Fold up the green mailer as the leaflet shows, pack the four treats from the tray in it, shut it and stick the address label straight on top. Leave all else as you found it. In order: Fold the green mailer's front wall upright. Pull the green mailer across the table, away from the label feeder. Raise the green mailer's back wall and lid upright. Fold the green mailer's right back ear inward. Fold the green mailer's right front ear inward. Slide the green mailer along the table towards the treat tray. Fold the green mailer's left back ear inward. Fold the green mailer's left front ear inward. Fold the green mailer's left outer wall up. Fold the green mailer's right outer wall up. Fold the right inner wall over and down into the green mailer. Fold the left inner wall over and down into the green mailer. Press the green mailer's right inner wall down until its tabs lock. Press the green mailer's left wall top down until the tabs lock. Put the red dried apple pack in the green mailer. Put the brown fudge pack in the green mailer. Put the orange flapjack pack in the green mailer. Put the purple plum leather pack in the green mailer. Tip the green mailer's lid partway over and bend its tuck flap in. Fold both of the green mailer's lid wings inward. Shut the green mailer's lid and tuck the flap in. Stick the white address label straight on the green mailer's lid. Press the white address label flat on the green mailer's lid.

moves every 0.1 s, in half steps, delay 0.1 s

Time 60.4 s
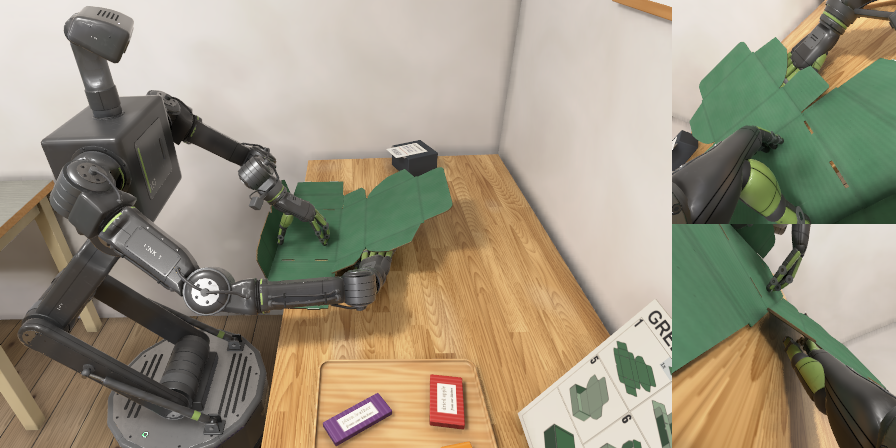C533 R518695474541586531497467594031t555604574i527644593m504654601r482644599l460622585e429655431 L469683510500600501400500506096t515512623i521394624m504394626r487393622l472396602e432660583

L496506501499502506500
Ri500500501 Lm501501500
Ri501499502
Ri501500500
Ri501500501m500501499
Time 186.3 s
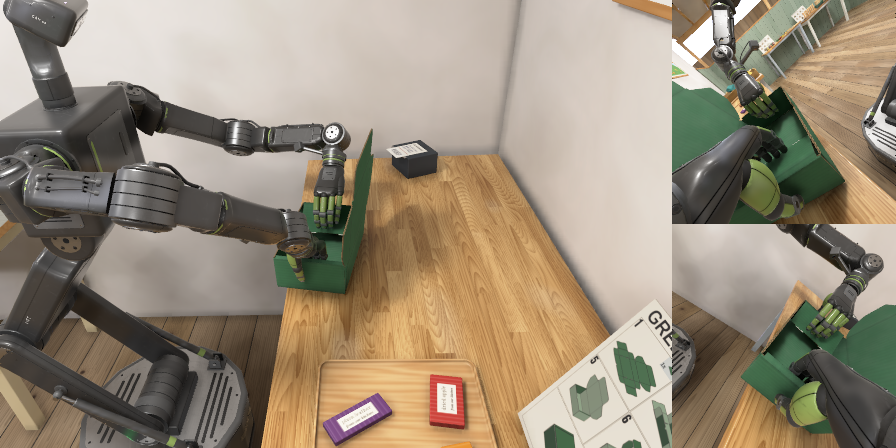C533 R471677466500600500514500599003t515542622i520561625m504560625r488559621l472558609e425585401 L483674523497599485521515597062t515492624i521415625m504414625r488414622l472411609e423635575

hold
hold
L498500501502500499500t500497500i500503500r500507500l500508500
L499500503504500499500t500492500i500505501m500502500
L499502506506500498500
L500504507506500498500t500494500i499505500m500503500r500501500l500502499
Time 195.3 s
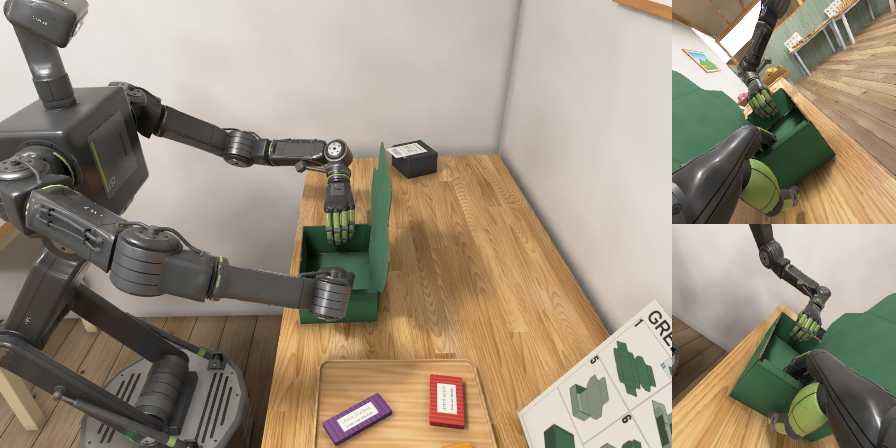C533 R487677441501596529504471596042t515518625i521575625m504575625r487576622l472578610e421608394 L490676504499596472504528596041t515481624i521425625m503425625r487424621l473422609e424639565

Ri500501500
R497498502
hold
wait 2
R495498503
hold
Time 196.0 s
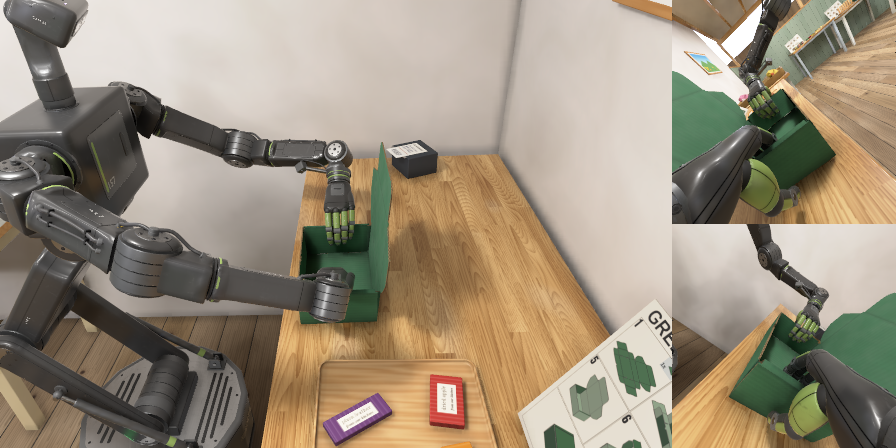C533 R487677441501596529504471595042t515518625i521576625m504575625r487576622l472578610e421608394 L490677504499596471504529596041t515481624i521425625m503425625r487424621l473422609e424640565

hold
R497496499
hold
Rt500506500i500495500m500496500r500495500l500497500 Lt500496500i500505500m501504500r500505500l500504500
hold
Ri500495500m500501500r500495500l500497500 Lt500496500i500505500r500505500l500504500
Rt500500499i500494500m500502500r500495500l500496500 Lt500497500i500505500m500504500r500505500l500504500
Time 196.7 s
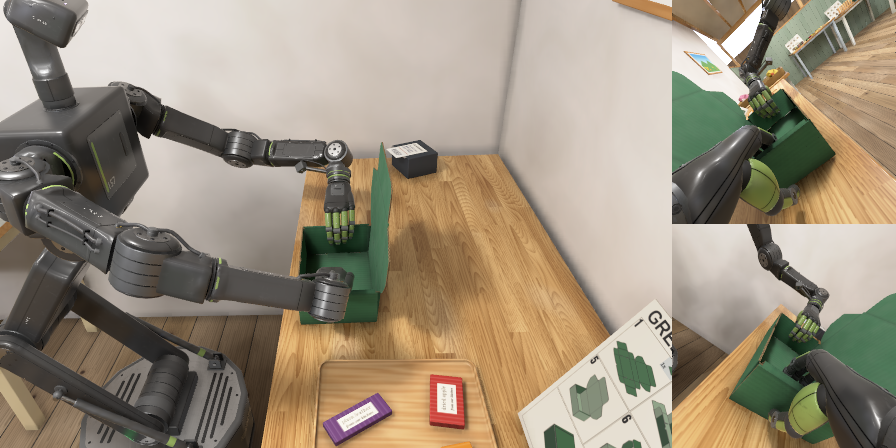C533 R486677441501596529504471595036t515521625i521572626m504573625r487572622l472575610e421608394 L490677504499596471504529596036t515479624i521428625m504428625r487428621l473425609e424640565

Rt500499500i500494500r500499500 Lt500497500i500505500r500505500l500505500
Rt500502500i500499500l500495500 Lt500497500i501500500m500504500r500505500l500499500
Rt501515497i500494498m500496499r500498499 Lt500497501i500499500m500504501r500505500l500498500
Rt503528492i499487496m500492498r500496499 Lt500497501m500504501r500499500
Rt504534487i499482494m500490498 Lt500496500m500504500r500499500
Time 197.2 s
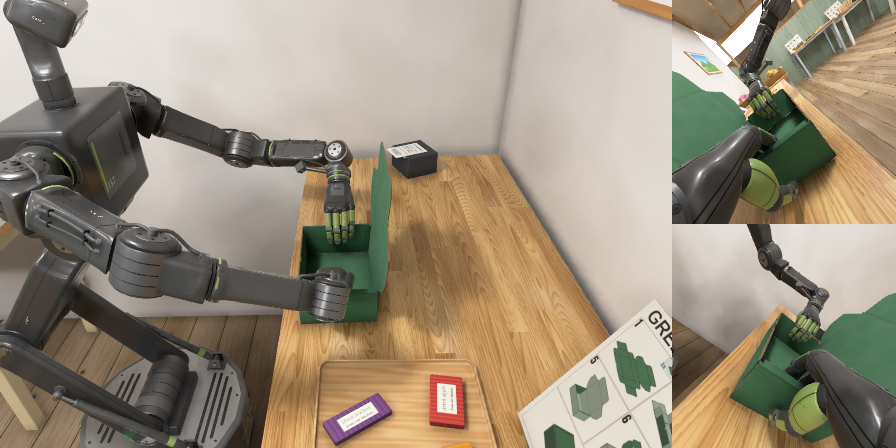C533 R486677441501596529504471595032t515524624i521569626m504574625r487570622l472570610e421608394 L490677504499596471504529596027t515474624i521431625m504433625r487434622l473427609e424640565

Rt502524490r501497499 Lt499494500m500506500
Rt501517493i500485495m500493499r501497500l501495499 Lt499494500m500506500
Rm500495499 Lm500505500
Ri499483494m500495499r500498500 Lt500499500m500506500
Rt501519492i498482493m500496499r500498500l500497500 Lm500506500
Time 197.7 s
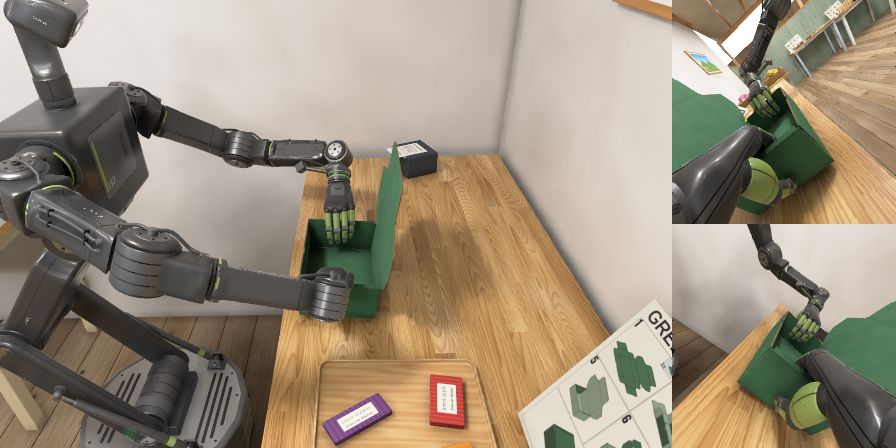C533 R486677441501596529505471596005t516541621i522560624m504562623r488564621l473566609e421608394 L490677504499596471504529596018t515468625i521431625m504441626r487433622l473427609e424640565

Rt501520491m500496499r500498500 Lm500505500
Ri500482493m500496499r500498500 Lt500498499i500501500m500501499
Rt502521491m500496499r500498500l501497500 Lt502484495i500507498m500503498r500502499
Ri501481493m500495499r500498500 Lt503472489i500514496m500506496r501504499l500501500
Lt504465483i500517494m500510495r501504499
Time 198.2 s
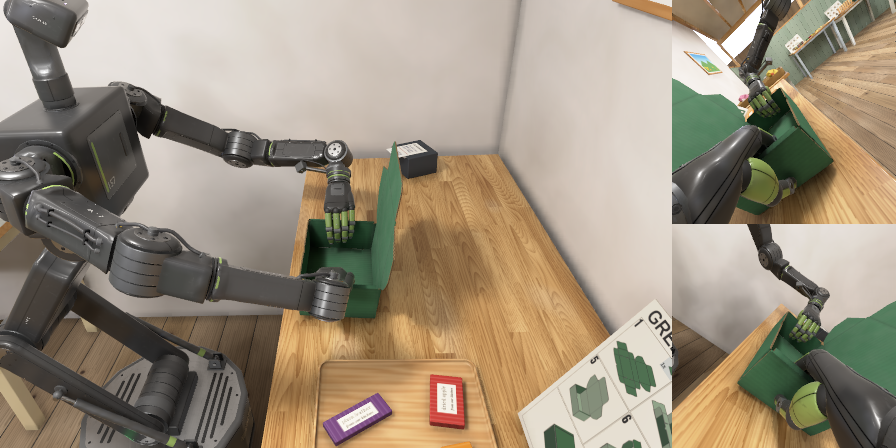C533 R486677441501596529504471596004t516540621i521559624m504560623r488562621l472564609e421608394 L490677504499596471504529596014t515467624i521433625m504445625r487433622l473427609e424640565

Rt501523489r500497499l500497499 L497496499t504470485m501512494
Lt504472487i499508497m501515493r500503500l500501500
Lt504473487
Ll500502500
Lr500502499
hold
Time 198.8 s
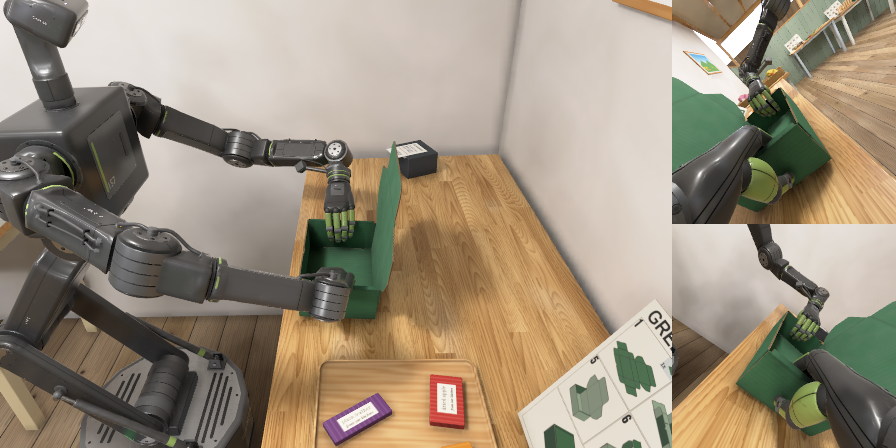C533 R486677441501596529505471596004t516539622i523557625m504559623r488560620l472562609e421608394 L490677504499596471504529596004t515461623i520441623m503443626r488439621l473429609e424640565

hold
R498498504497500499500t500524489i497483492m500496497 L498498497503500501500t504473487i500509497m502515492l500502500
R497500507493500500500 L498498497507500500500
R497500507486500500500 L498500497514498500500
R498502508483500499500 L497500495516498499500t503473487i500508497r500501500l500502500
R498502508481500501500 L497500495518500498500
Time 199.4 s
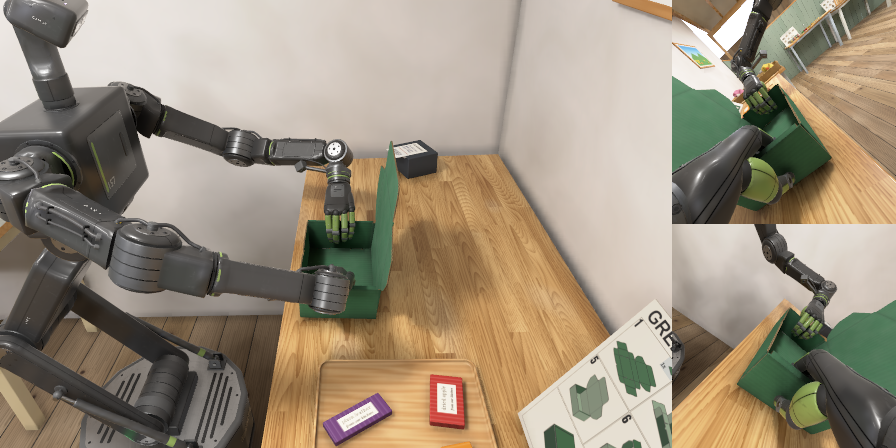C533 R487677441501598522505478598004t515539622i520557624m504559622r488560620l472562609e421606394 L490677504499598479504521598004t516462623i520442623m507443625r488440620l473431609e425639565

R497502509481500501500 L498502494519500499500
R496502508481500501500 L498502494519500499500m498514493r500501500l500502500
R497504507482500502500 L497500495519500499500
R497504507482498502500 L496500493519500499500
R497504507481498501500t501524489i500484493 L498500494518500498500i500506498r500501500l500502499
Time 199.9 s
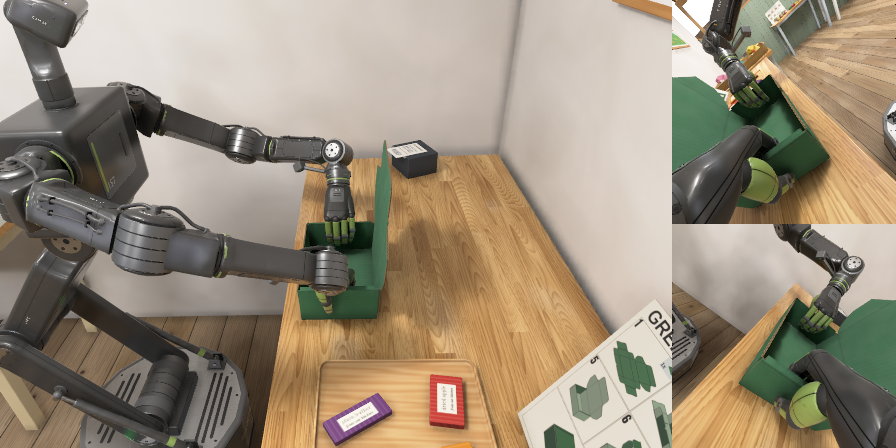C533 R487678441500600505505495600004t515539622i520557624m504558622r488559620l473561608e423601396 L489679504500600496504504600004t515462623i520443622m504444625r488441620l473434609e427636563

R497504507484500501500 L498500494513500498500
R496506505488500501500 L499498496509500499500
Ri498486494 L498498497506500501500
hold
hold
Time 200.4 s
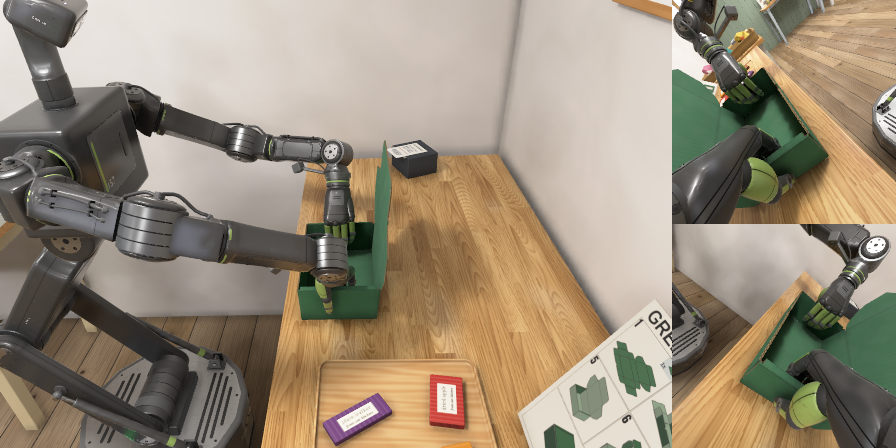C533 R487678442500600495505505600004t515538623i521556624m504558621r488559620l473561608e425597399 L489679504500600505505495600004t515463624i521444622m504444624r488442620l473436608e428634561

R497506502497498499500
R497508502496500501500
R498508504491500501500
R498510504491500501500
R498512504491498501500e505508511 Lt504471486m501512495r500501500
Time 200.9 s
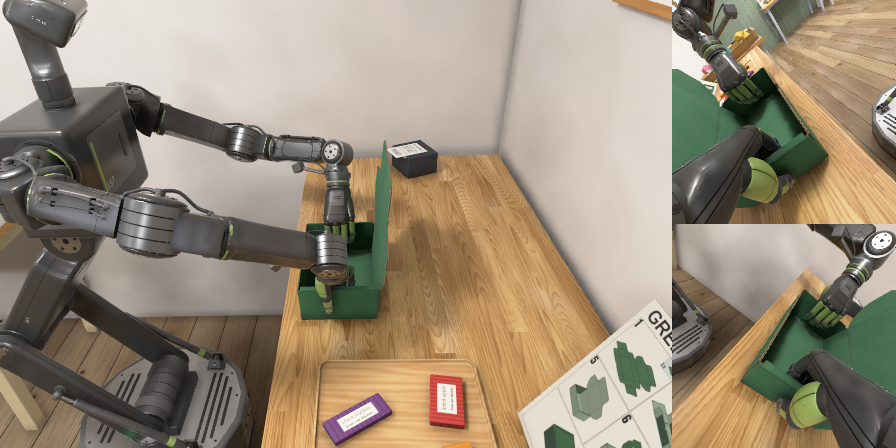C533 R487679442500600491505509600004t515538623i520556624m504558621r488559620l473561608e425596400 L489679504500600505505495600004t515463624i521444622m504445624r488442620l473436608e429634561

R497512502489498502500
R497512502491500501500
R497514502493500500500
hold
hold
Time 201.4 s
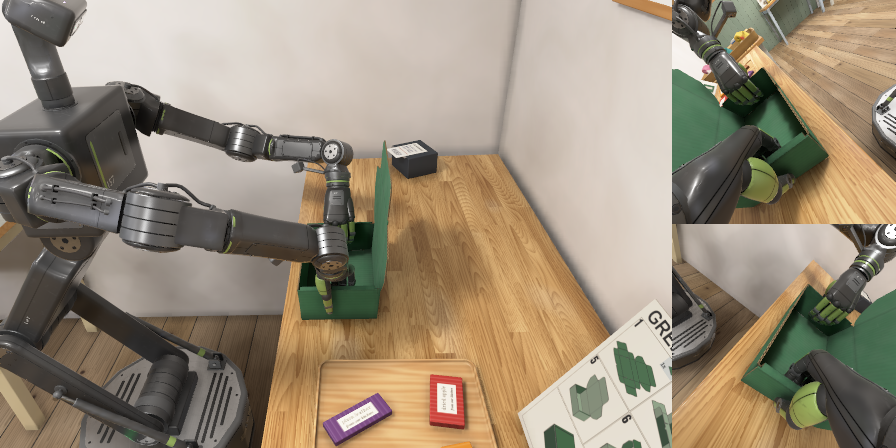C533 R487679442500599485505515599004t515538623i520556623m504557621r488559620l473561608e426595402 L489679504500600505505495600004t515463624i521444622m504444625r488443620l473436608e429634560

R497510502t500520492i500490496m500499500 Lt502478490i500504498m500509496
R497508502t500507498i500496499 Lt501492498i500501500m500503499
Rt500499500i500501500m500501500r500501500l500501500 Lt500501500i500499500m500499500r500499500l500499500
Rt500497500i500503500m500503500r500504500l500504500 L499496498t500503500i500497501m501497500r500496500l500496500
R497506499t500496499i500506500m500506500r500506500l500506500 Lt500504499i500494500m500494500r500494500l500494500
Rt500490500i500510501m500510502r500507501l500508501 Lt500510499i500487502m500487500r500491501l500493500
